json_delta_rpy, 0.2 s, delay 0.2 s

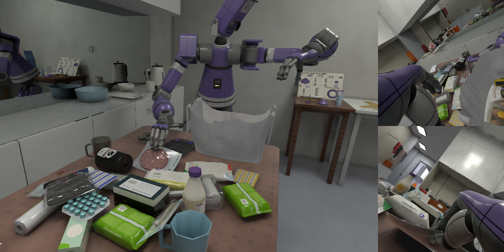R 645 -247 67, 68 -3 -73, 73 -3 68, 1, tips 18 33 126, 21 51 126, 4 48 125, -12 48 121. L 542 272 365, 12 -23 -97, -45 85 -26, 83, tips 15 2 125, 21 -96 125, 3 -96 125, -13 -96 122. Base. Camera 1536 -50 465, -95 -8 -31, -9 100 4

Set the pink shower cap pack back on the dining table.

{"right": {"position": {"x": -0.5, "y": 0.5, "z": -1.0}, "grip": 0.00, "ring": {"ring_x": 0.0, "ring_y": 1.0, "ring_z": 0.0}}, "left": {"grip": 0.87}}
